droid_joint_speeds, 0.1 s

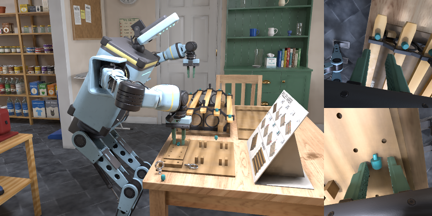R joints 112 61 -98 129 -103 81 -15, 391 -257 785, 0 0 -100, -100 10 0, 31. L joints 120 97 -69 108 96 -108 -79, 351 555 986, 0 0 -100, 100 -1 0, 26. Torso joints 351. Base. Camera 595 -1508 1250, -21 95 -23, 98 21 -2

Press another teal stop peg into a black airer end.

[0.00, 0.00, 0.00, 0.00, 0.00, 0.00, 0.00, 0.71, 0.00, 0.00, 0.00, 0.00, 0.00, 0.00, 0.00, 0.77, 0.000, 0.000, 0.000, 0.00]
